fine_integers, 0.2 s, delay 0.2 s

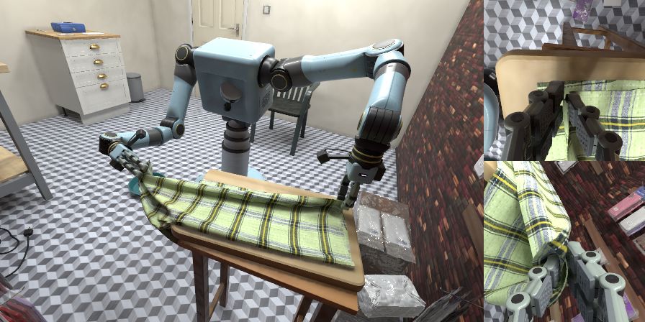R 635 37 755, 22 98 -1, 57 -12 81, 3. L 453 589 767, 0 0 -100, 98 21 0, 2. Camera 996 544 1174, -75 -38 -54, -49 87 7
63527,3701,75545,-8402,-18669,-19955,315,45342,58928,76705,19697,24448,-22,207

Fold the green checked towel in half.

62525,5341,69475,-10064,-16887,-18668,0,45347,58931,76698,19698,24457,-40,0
